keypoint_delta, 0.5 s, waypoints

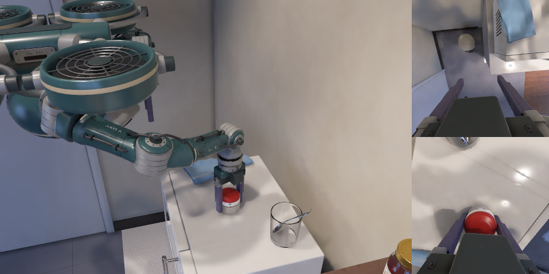R 47 738 804, 0 100 0, -83 0 -56, 61. L -208 592 1102, 0 100 0, 25 0 -97, 80. Camera 761, -2 53 84, 100 3 0

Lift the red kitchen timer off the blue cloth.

R500499500517501510486501488 L500500500500500500500500500
